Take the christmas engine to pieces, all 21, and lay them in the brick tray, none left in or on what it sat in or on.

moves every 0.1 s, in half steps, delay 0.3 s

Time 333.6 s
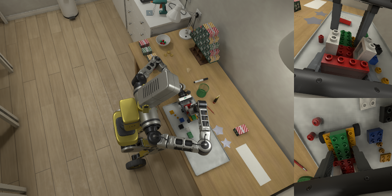C561 R597851408494599513408500462044e593795329 L594854414536531412408500462064e527825515

R500500500500500500460
R500500500500500500469
hold
R500500500502500500500
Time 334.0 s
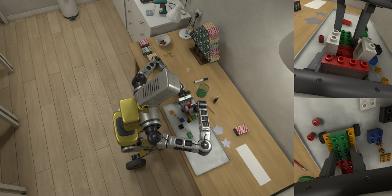C561 R597851408494599513408500462031e593795329 L594854414536531412408500462064e527825515

R500496498512500505500
R502490496521500509500
R502486494527500510500
R502482494525500510500
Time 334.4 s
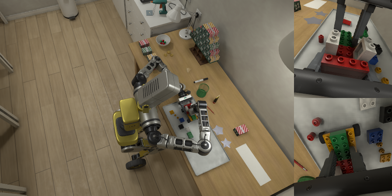C561 R597851408494599514408500462031e593795328 L594854414536531412408500462064e527825515

R502470494516500507500e490496471
R502462494
R502468496
hold
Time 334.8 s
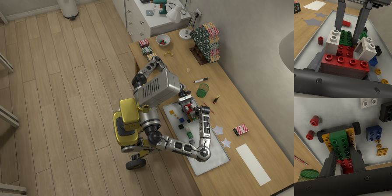C561 R597849407487594531408500462031e591799320 L595853413536530412407501462064e527825515

hold
hold
hold
R500490476
